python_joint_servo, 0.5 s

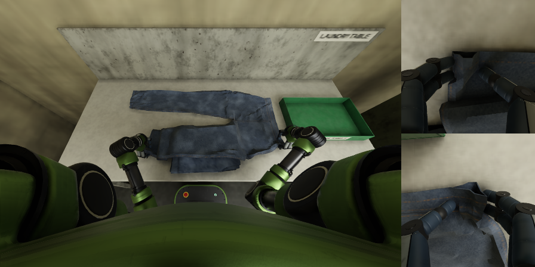R joints 45 1 110 29 -82 136, 420 -486 19, 1 0 -100, -100 -3 -1, 38, tips 0 -27 145, 12 28 147, -12 28 147. L joints 27 -20 129 25 -77 141, 369 313 17, 1 0 -100, 97 -24 0, 34, tips 0 24 144, 12 -28 146, -12 -28 146. Torso joints 609. Base. Head 0 63. Camera 94 0 775, 45 0 -89, 0 -100 0
right.servo_j([0.786, 0.018, 1.913, 0.498, -1.425, 2.379])
right.gripper.move(0.038)
right.move_thumb(0.000, -0.027, 0.145)
right.move_index(0.012, 0.028, 0.147)
right.move_middle(-0.012, 0.028, 0.147)
left.servo_j([0.463, -0.347, 2.244, 0.445, -1.346, 2.454])
left.gripper.move(0.034)
left.move_thumb(0.000, 0.024, 0.144)
left.move_index(0.012, -0.028, 0.146)
left.move_middle(-0.012, -0.028, 0.146)
torso.move(0.609)
base.move(0.000, 0.000, 0.000)
head.move(0.001, 1.100)

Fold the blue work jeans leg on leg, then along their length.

right.servo_j([0.761, 0.043, 1.881, 0.484, -1.414, 2.398])
right.gripper.move(0.020)
right.move_thumb(0.000, -0.018, 0.146)
right.move_index(0.012, 0.018, 0.147)
right.move_middle(-0.012, 0.018, 0.147)
left.servo_j([0.431, -0.319, 2.219, 0.427, -1.339, 2.485])
left.gripper.move(0.020)
left.move_thumb(0.000, 0.018, 0.145)
left.move_index(0.012, -0.020, 0.147)
left.move_middle(-0.012, -0.020, 0.146)
